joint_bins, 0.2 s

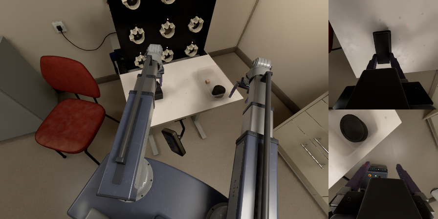R joints -4 103 133 0 -90 4, 685 -125 847, 0 0 -100, 0 -100 0, 80. L joints 19 72 77 0 -90 23, 569 347 847, -1 0 -100, 67 -74 0, 35. Torso joints 596. Camera 24 31 1534, 49 24 -84, 44 -90 0

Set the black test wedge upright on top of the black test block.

128 128 128 128 128 128 255 128 128 128 128 128 128 80 117
